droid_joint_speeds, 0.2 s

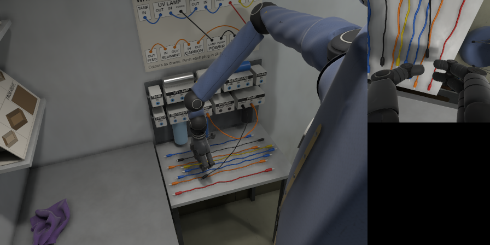R joints 81 59 -125 103 -50 -13 -12, 589 -464 831, -1 -1 -100, -80 60 1, 17, tips 0 -21 159, 15 19 160, -15 19 160. Torso joints 936. Base. Camera 155 474 1883, 38 -70 -61, -91 -41 -9

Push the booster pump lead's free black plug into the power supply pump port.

[-0.35, -0.18, 0.31, -0.21, -0.01, -0.06, -0.30, 0.89, 0.000, 0.000, 0.000, 0.000, 0.000, 0.000, 0.000, 0.000, 0.000, -0.002, 0.000, 0.000, 0.00]
